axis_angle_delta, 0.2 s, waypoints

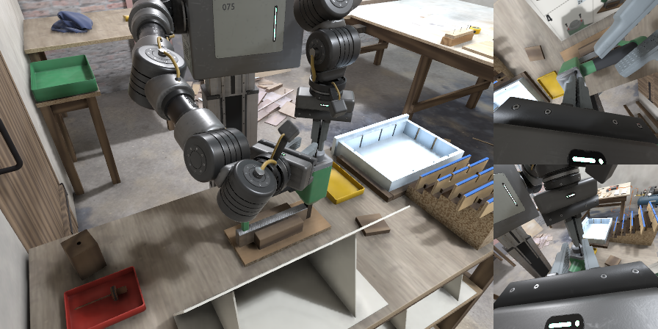R 610 -44 308, -61 78 -17, 79 62 0, 24. L 566 13 273, 0 0 -100, -48 -88 0, 3. Base. Camera 1093 -322 687, -75 25 -61, 31 95 1

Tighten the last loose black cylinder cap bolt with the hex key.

right position: 0.0 0.0 -0.1; rotation: -0.59 0.12 -0.80 0.4
left position: 0.0 0.0 -0.2; rotation: 0.00 0.00 1.00 13.5; gripper: 0.0
base: 0.0 0.0 0.0
